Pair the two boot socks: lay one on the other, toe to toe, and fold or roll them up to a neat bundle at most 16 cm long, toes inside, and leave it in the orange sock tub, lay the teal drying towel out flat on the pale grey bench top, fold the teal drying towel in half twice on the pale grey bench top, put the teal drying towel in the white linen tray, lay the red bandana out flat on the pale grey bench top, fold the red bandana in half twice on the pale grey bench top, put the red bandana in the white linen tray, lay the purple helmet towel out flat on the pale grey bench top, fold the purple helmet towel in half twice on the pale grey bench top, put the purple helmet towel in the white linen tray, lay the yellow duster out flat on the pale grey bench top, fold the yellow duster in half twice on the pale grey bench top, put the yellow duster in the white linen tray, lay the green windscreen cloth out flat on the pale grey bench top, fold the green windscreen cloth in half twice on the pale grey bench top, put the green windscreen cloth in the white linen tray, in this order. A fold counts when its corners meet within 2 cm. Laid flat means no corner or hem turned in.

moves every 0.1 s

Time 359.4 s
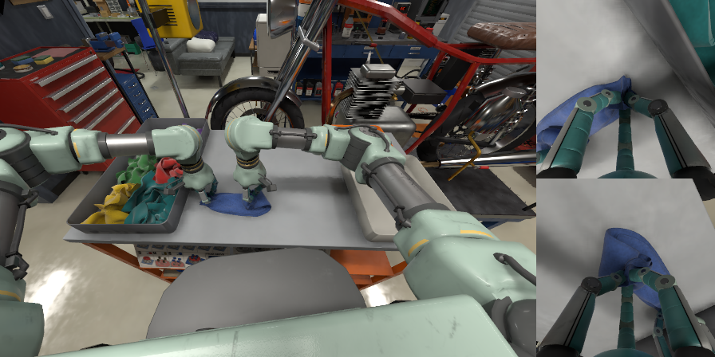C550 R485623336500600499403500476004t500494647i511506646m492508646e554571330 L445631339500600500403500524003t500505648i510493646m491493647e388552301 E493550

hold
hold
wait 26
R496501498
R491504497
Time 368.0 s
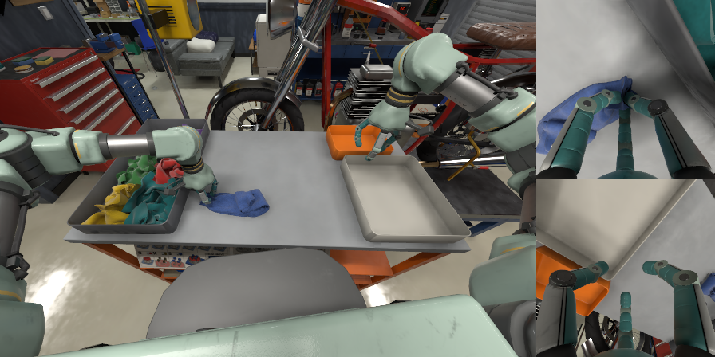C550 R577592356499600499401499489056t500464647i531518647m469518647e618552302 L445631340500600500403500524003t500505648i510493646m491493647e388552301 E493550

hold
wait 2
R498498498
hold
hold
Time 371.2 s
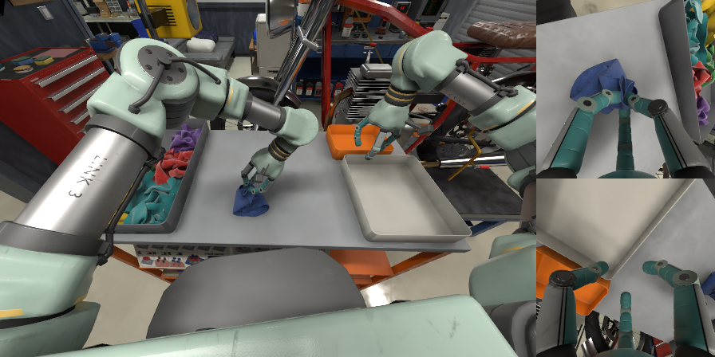C550 R576591356499600499401499489056t500464647i531518647m469518647e617551302 L484612337443582494419443489003t500505648i510493646m491493647e458529315 E493550

L522522499502497509500e537542501
L519524499502497508500e531544500
L516526499502497507500e528543498
L511524499502498506500e522539497
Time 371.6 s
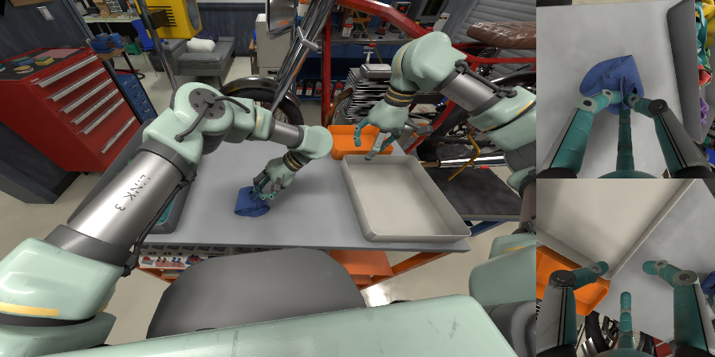C550 R576592356499600499401499489056t500464647i531518647m469518647e617551302 L489620337436577493425436485003t500505648i510493646m491493647e468542315 E493550

L507518499501499504500e517530497
L504510499e510520498
L501504499
hold
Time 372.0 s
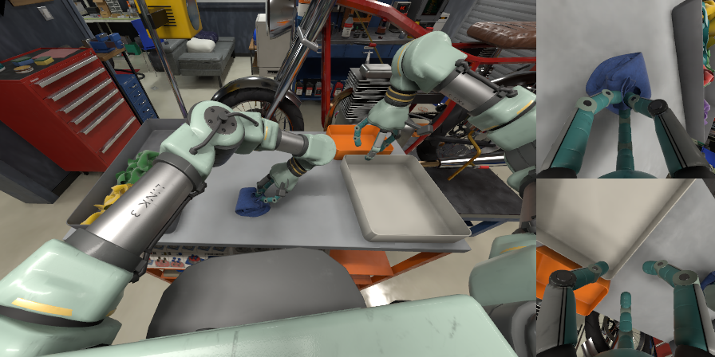C550 R576591356499600499401499489056t500464647i531518647m469518647e617551302 L491625337434574493427433484003t500505648i510493646m491493647e472549314 E493550

hold
L499499498
hold
L502499498500499501500e505510499
L506500499500499503500e510522497
L509501499500500505500e512532495
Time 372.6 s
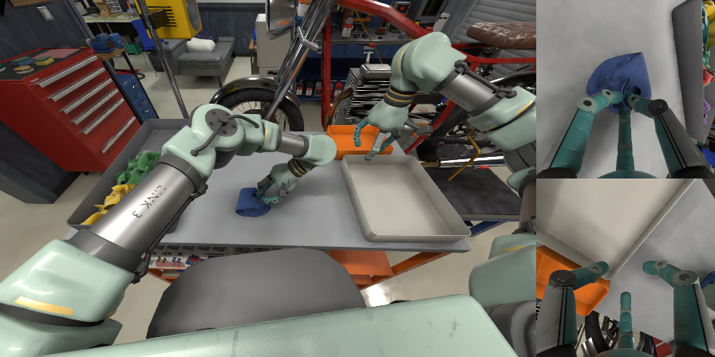C550 R576592356499600499401499489056t500464647i531518647m469518647e617551302 L492625337433574493427433484003t500505648i510493646m491493647e473551314 E493550

L509502500e510537495
Re498505502 L506502500500500503500e507531495
Le505521497
L500501499500500501500
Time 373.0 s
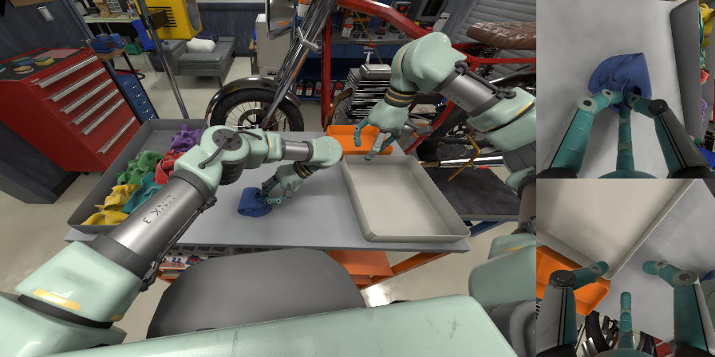C550 R576592356499600500401499489056t500464647i531518647m469518647e617552302 L494626337430571492430430484003t500505648i510493646m491493647e475561313 E493550

hold
L499498499
hold
hold
hold
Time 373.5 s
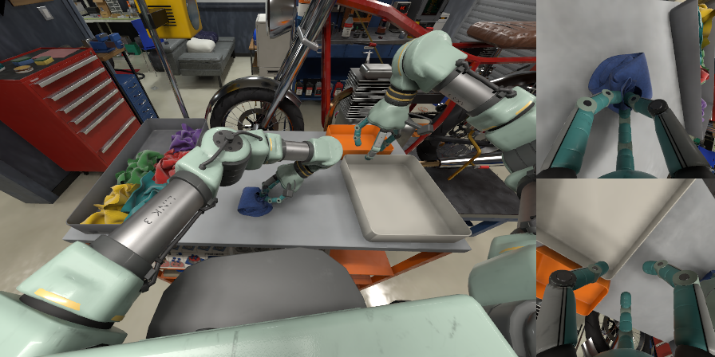C550 R576591356499600499401499489056t500464647i531518647m469518647e617552302 L495626337430571492431429484003t500505648i510493646m491493647e475561313 E493550

L503499499501500494500
L508498499502500488500e488499505
L511498500502500483500e481500507
L511498501503500483500
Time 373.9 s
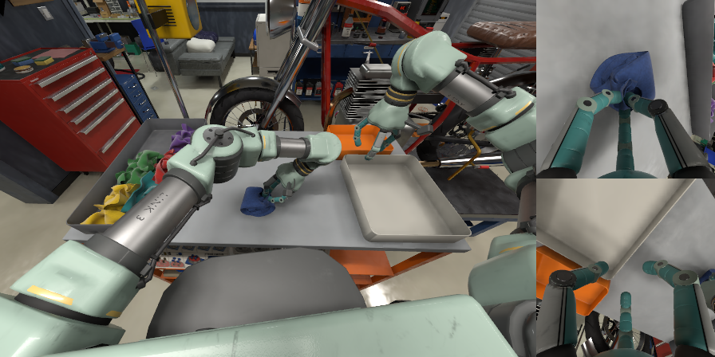C550 R576591356499600499401499489056t500464647i531518647m469518647e617552302 L498626338439579494423439483003t500505648i510493646m491493647e471560314 E493550

L508498501502500487500
hold
L501499499
hold
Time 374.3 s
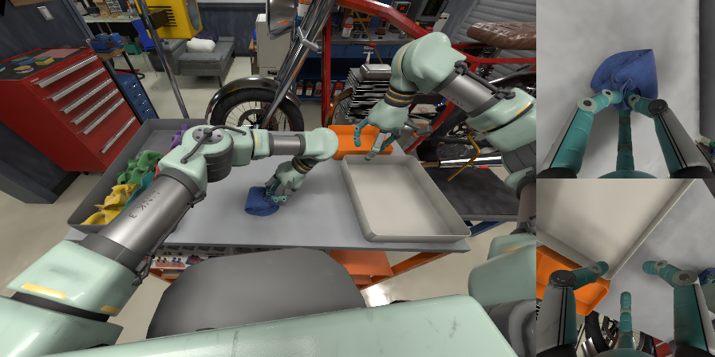C550 R576592356499600499401499489056t500464647i531518647m469518647e617552302 L500626338446584495418446482003t500505648i510493646m491493647e467561316 E493550

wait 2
Lt500480487i477514483m524516482
Lt500496494i490507492m510508491
Lt500514498i506497499m493498498
Lt500520499i512493500m487494499
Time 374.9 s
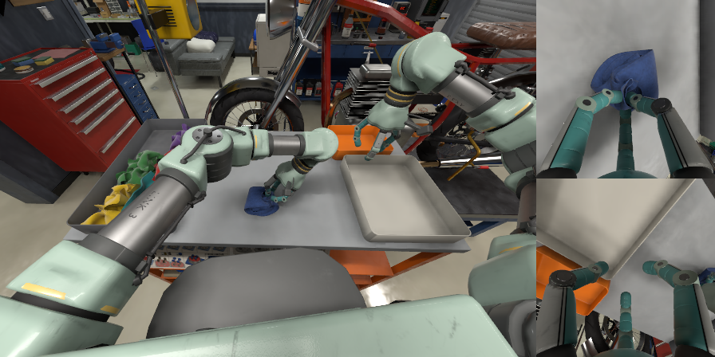C550 R576592356499600499401499489056t500464647i531518647m469518647e617552302 L500626338446584495418446482006t500509646i511495645m490495645e467561316 E493550

Lt500520500i513491501m486491501
Lt500512501i510494502m490494502
Lt500503501i504498501m496497501
hold
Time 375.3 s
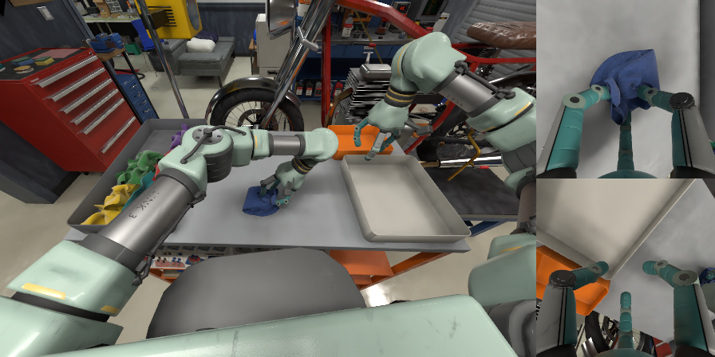C550 R576592356499600499401499489056t500464647i531518647m469518647e617552302 L500626338446584495418446482037t500527646i523487646m477487646e467561316 E493550

hold
Lt500499500
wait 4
L500498499500500499500
L504497499501500495500
L509496500501500491500
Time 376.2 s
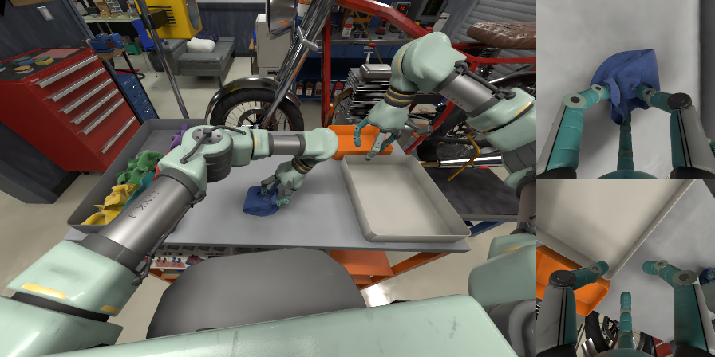C550 R576592356499600499401499489056t500464647i531518647m469518647e617552302 L500626338447584495417447482036t500526647i523487647m477487647e467561316 E493550

L516494500502500485500
L520490501502500481500
L521481501503500478500
L518471501503500478500
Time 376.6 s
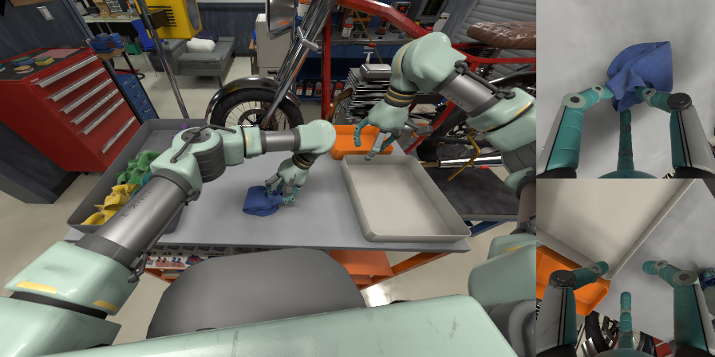C550 R576592356499600499401499489056t500464647i531518647m469518647e617552302 L507624339463593496409463481036t500526647i523487647m477487647e462563317 E493550

L509463500502500483500e477491505
L498458499501500489500
L488457498500501493500
L482457498500501495500
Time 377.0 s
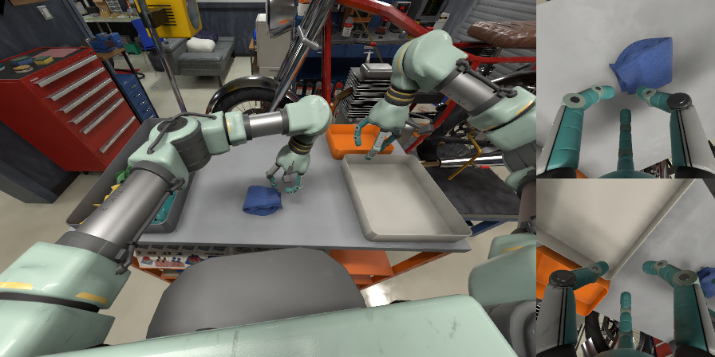C550 R576591356499600499401499489056t500464647i531518647m469518647e617552302 L509611339479598498404479481036t500526647i523487647m477487647e454556319 E493550

L475460498500502495500
L470464498500502496500
L464469497500502496500e461485500
L461474497500502496500
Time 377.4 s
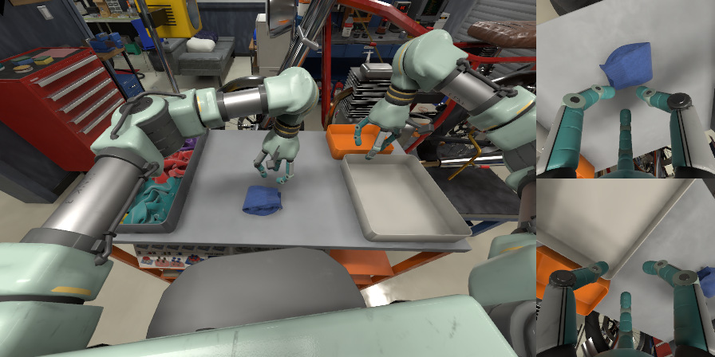C550 R576591356499600499401499489056t500464647i531518647m469518647e617552302 L502601339483599499403483483036t500526647i523487647m477487647e442548319 E493550

L458479496500502496500
L457482496500502497500
L456484495500502497500
L455485495e457498492
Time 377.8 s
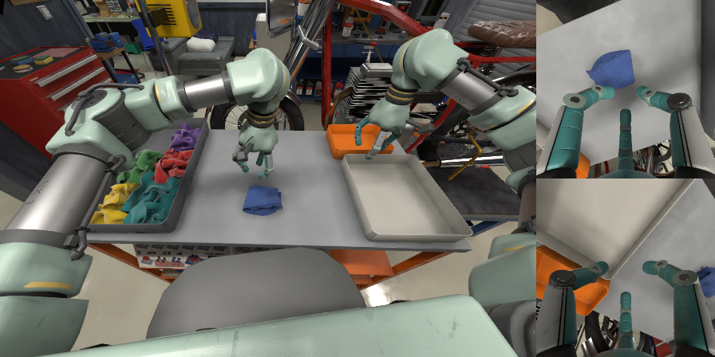C550 R576590356499600499401499489056t500464647i531518647m469518647e617552302 L487593338488599500402488485036t500526647i523487647m477487647e427545318 E493550

L455487496500502497500e457501490
L456489497e458498488
L455491497500502497500e458494486
L454490497500502497500e458494484
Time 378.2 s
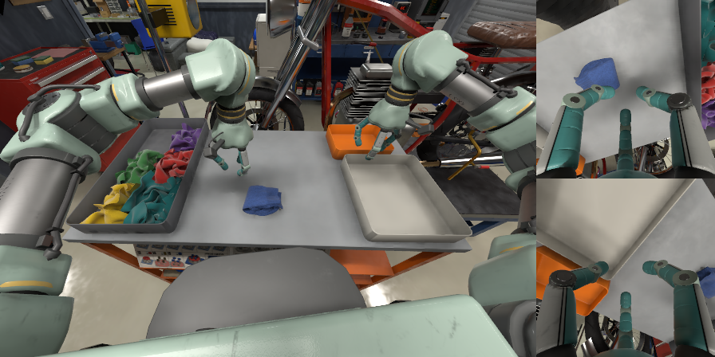C550 R576591356499600499401499489056t500464647i531518647m469518647e617552302 L473590337491600500401491487036t500526647i523487647m477487647e413544314 E493550

L454490496500502497500e458498482
L454492495500501497500e459504481
L454494495500501497500
L454493496500500497500
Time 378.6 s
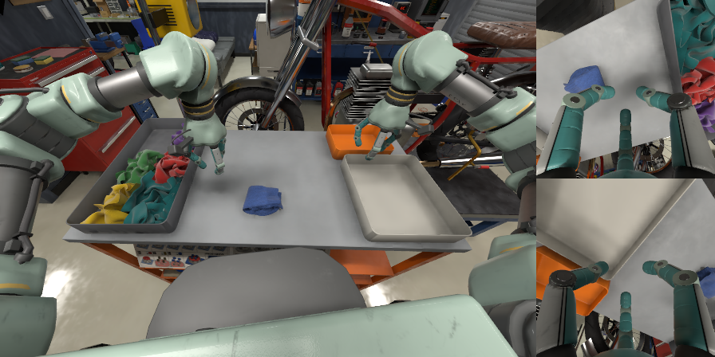C550 R576591356499600499401499489056t500464647i531518647m469518647e618552302 L458588337495600500401495489036t500526647i523487647m477487647e399544308 E493550

L454495495500500497500
L453496495
L454496495500500498500
L455496496500500497500e468502474
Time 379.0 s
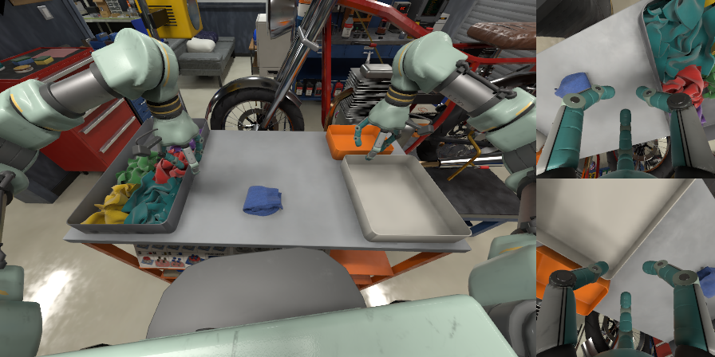C550 R577591356499600499401499489056t500464647i531518647m469518647e618552302 L446587336497600500401497489036t500526647i523487647m477487647e387545300 E493550

L462498496
L470498497
L482499498
hold
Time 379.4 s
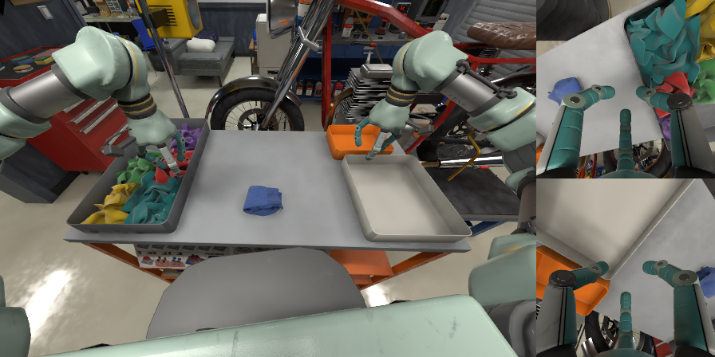C550 R577591356499600499401499489056t500464647i531518647m469518647e618552302 L433586335500600500401500489036t500526647i523487647m477487647e379546294 E493550

hold
hold
hold
hold
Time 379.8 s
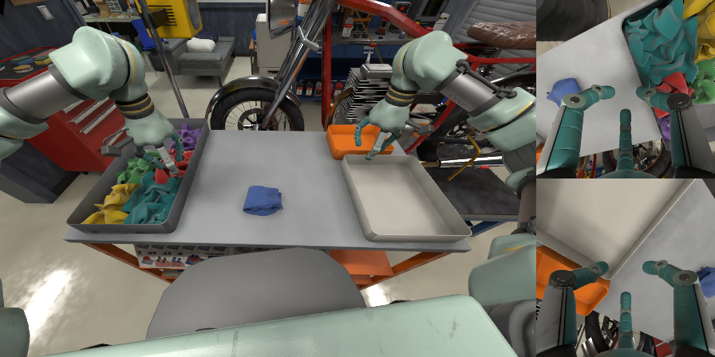C550 R577591356499600499401499489056t500464647i531518647m469518647e618552302 L433586335500600500401500489036t500526647i523487647m477487647e379546293 E493550

R490499496t500492500i507504500m493504500
R479501493t500484500i514508500m486508500
R463503488500501500500t500477500i520512500m479512500
R451505485t500474500i523514500m476513500
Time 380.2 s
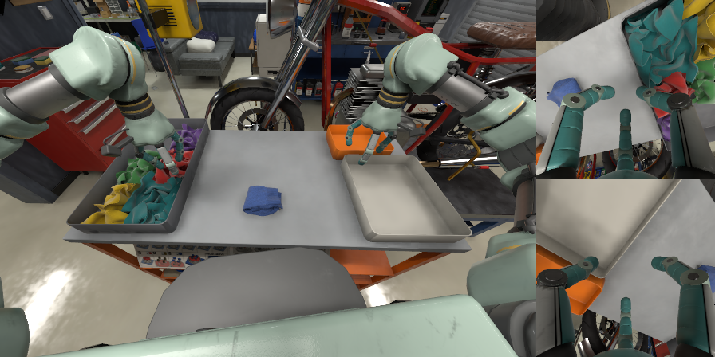C550 R569592354499600499401499490092t500445647i547527647m453527647e616552304 L433586335500600500401500489036t500526647i523487647m477487647e379546293 E493550

R444508483t500475499i524514499m476514499
R443510483500501500500t500484500i518510499m483510499
R443513483t500489500
R444514483500502500500t500493500
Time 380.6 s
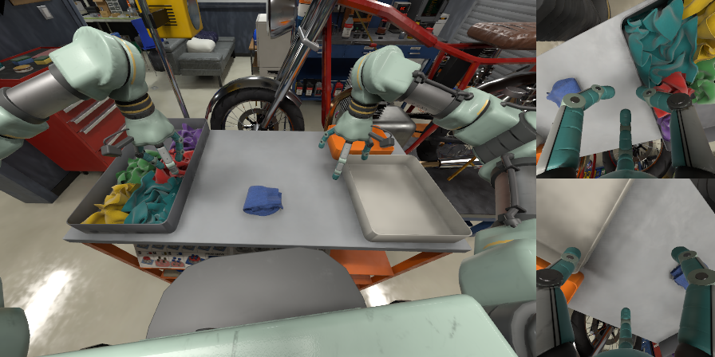C550 R554595349500600500400500491137t500424647i567538647m434539647e610552310 L433586335500600500401500489036t500526647i523487647m477487647e379545293 E493550

R444515483
R444514484500502500500t500499500m499500500e463509525
R443514485t500502500
R442515487t500502500
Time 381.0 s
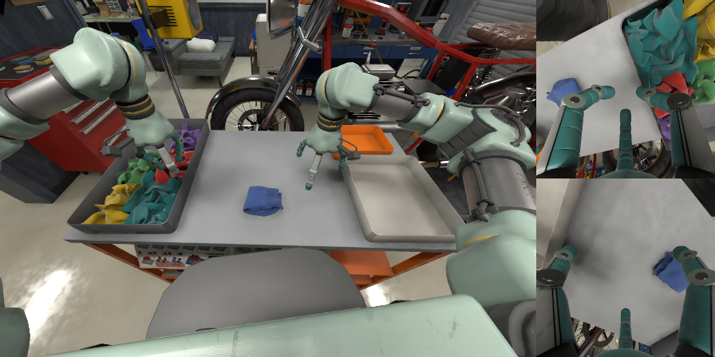C550 R533601344500600499400500493141t500421647i568539647m432539646e599554318 L433587335500600500401500489036t500526647i523487647m477487647e379546293 E493550

R442516488 L500499498
R442517488500501501500
R444520487e452516519
R447523486e452521516
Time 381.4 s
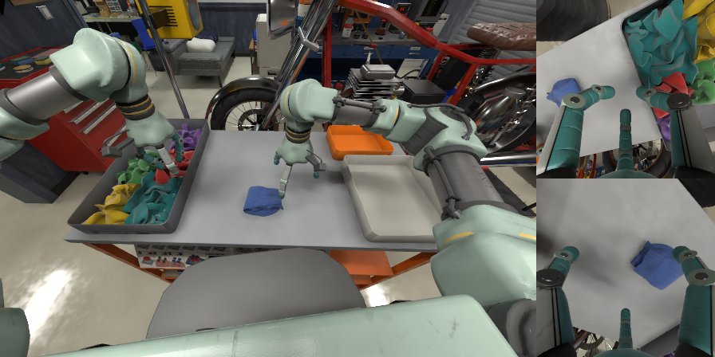C550 R514607341500600499400500494141t500422647i568539647m432539646e584556325 L433586335500600500401500489036t500526647i523487647m477487647e379545293 E493550

R453531487
R460536489501501500500
R471546491
R481552493
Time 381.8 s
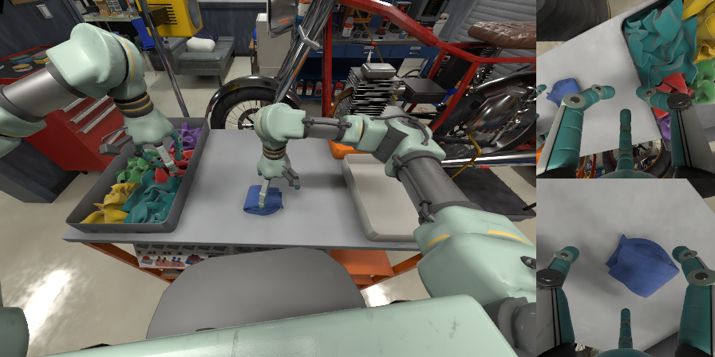C550 R502619338500600500400500494141t500422647i568539647m432539646e571564329 L433585335500600500401500489036t500526647i523487647m477487647e379545293 E493550

R491548495e490544493
R497537497
R500521498
R501510499
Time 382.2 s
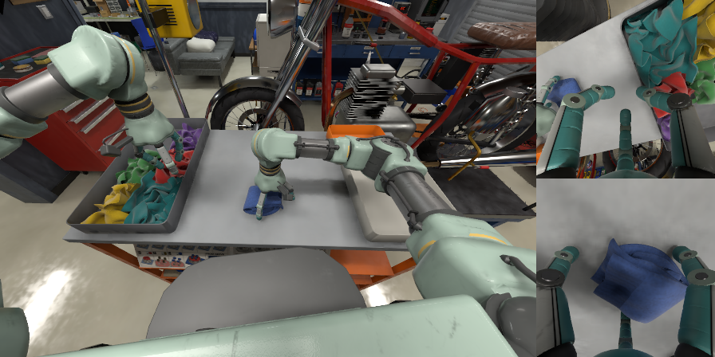C550 R500632337500600500400500494141t500422647i568539647m432539646e568576327 L433586335500600500401500489036t500526647i523487647m477487647e379545293 E493550

R501502499500500501500
hold
hold
hold
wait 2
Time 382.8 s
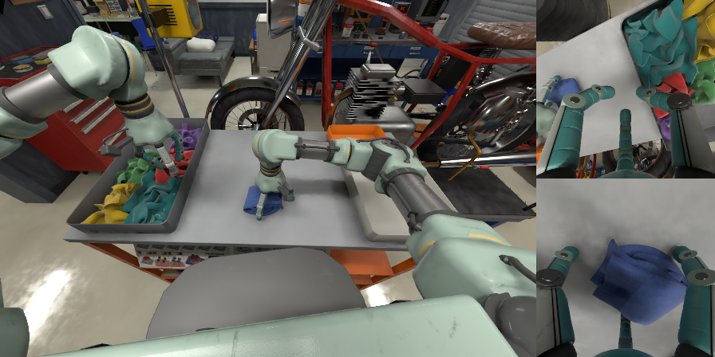C550 R500632337499600500400499494141t500422647i568539647m432539647e569577326 L433586335500600500401500489036t500526647i523487647m477487647e379545293 E493550

R502499500
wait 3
Rt500504500i496498500m504498500
Ri495498500m505498500
Rt500504500i496498500m504498500
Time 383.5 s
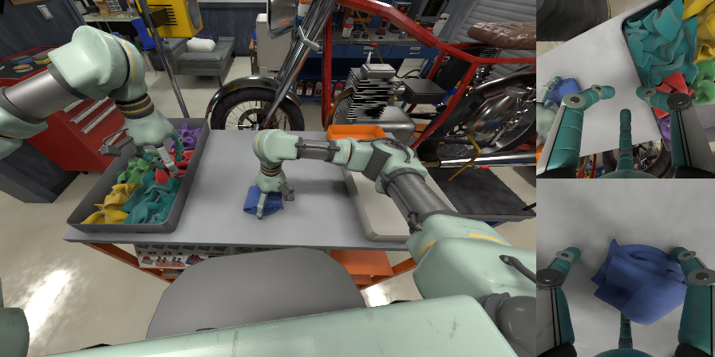C550 R500632337499600500400499494132t500425647i564537647m436537647e569577326 L433586335500600500401500489036t500526647i523487647m477487647e379545293 E493550

Rt500503500i496498500m504498500
Ri496498500m504497500
Rt500502500i496498500m504497500
Rt500503500i496498500m504497500
Rt500503500i496497500m504498500
Rt500503500i496497500m504498500
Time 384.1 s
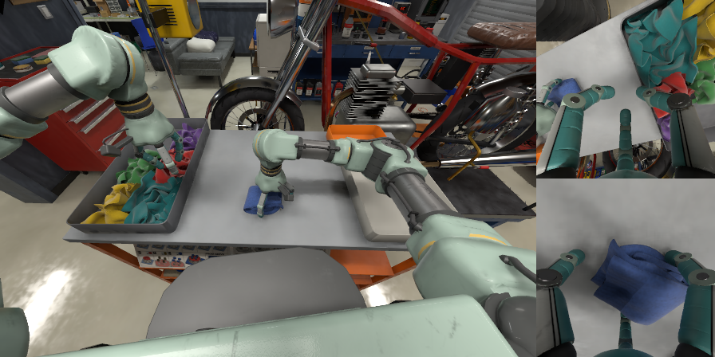C550 R500632337499600500400499494120t500430647i558534647m442533647e569577326 L433586335500600500401500489036t500526647i523487647m477487647e379545293 E493550

Rt500503500i496497500m505498500
Rt500504500i496498500m505497500
Ri495498500m505497500
Rt500504499i495498500m505497500
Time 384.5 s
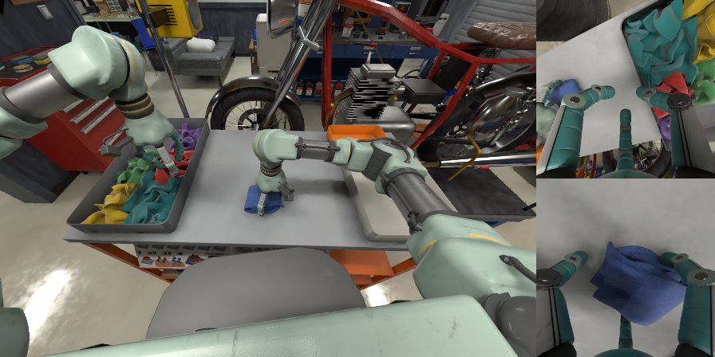C550 R500632337499600500400499494110t500434647i554531647m447531646e569577326 L433586335500600500401500489036t500526647i523487647m477487647e379545293 E493550

Rt500504499i495497500m505497500
Rt500504500i496497500m505497500
Rt500504500i496497500m505497500
Rt500504500i495497500m505497500
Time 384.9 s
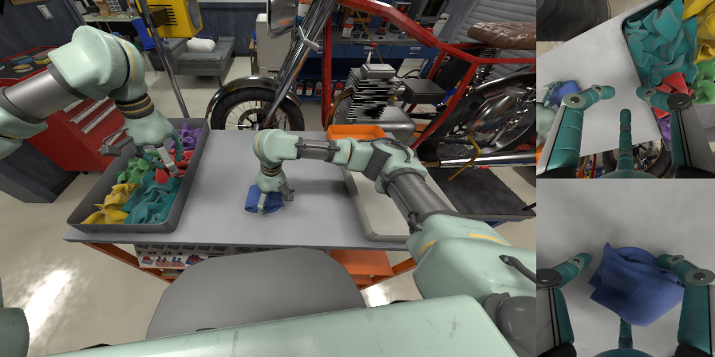C550 R500632337499600500400499494100t500439647i549528646m451528646e569577326 L433586335500600500401500489036t500526647i523487647m477487647e379545293 E493550

Rt500504500m505497500
Rt500504500i495498500m505497500
Rt500504500i495498500m505497500
Rt500504500i495498500m505497500
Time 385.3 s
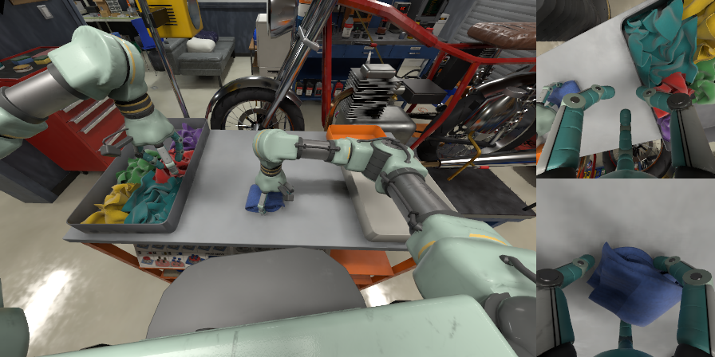C550 R500632337499600500400499494089t500444646i544526646m456525646e569577326 L433586335500600500401500489036t500526647i523487647m477487647e379545293 E493550

Rt500504500i496497500m505497500
Rt500504500i496497500m505498500
Rt500505500i496497500m505498500
Rt500505500i496498500m504498500
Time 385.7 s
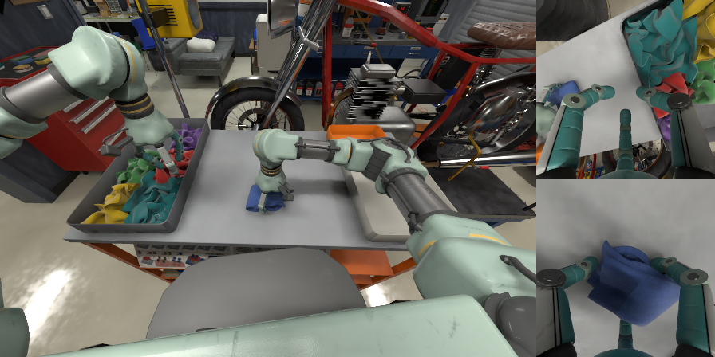C550 R500632337499600500400499494080t500449646i540523646m460523646e569577326 L433586335500600500401500489036t500526647i523487647m477487647e379545293 E493550

Rt500505500i496498500m504497500
Rt500505500i496498500m504498500
Rt500505500i496498500m504498500
Rt500505500i496498500m504498500
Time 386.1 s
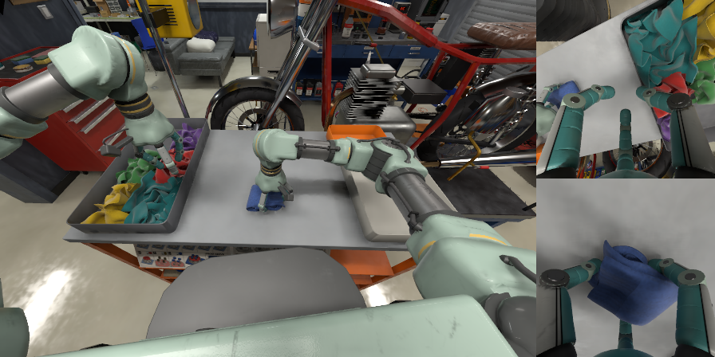C550 R500632337499600500400499494071t500455646i537521646m463521646e569577326 L433586335500600500401500489036t500526647i523487647m477487647e379545293 E493550

Rt500505500i496498500m504498500
Rt500505500i496498500m504498500
Rt500505500i496498500m504498500
Rt500505500i496498500m504498500
